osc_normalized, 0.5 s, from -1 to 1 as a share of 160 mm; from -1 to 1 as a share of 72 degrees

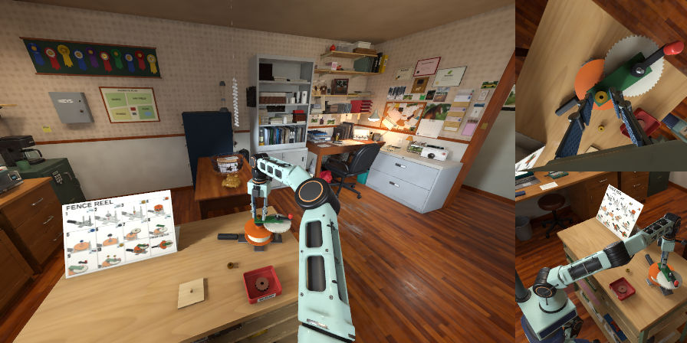R 641 -191 157, 0 0 -100, -72 -69 0, 38. Camera 5 98 685, 84 -37 -39, -40 -92 0

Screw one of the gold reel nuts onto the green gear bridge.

[0.000, 0.000, 0.000, 0.000, 0.000, 0.389, 0.44]
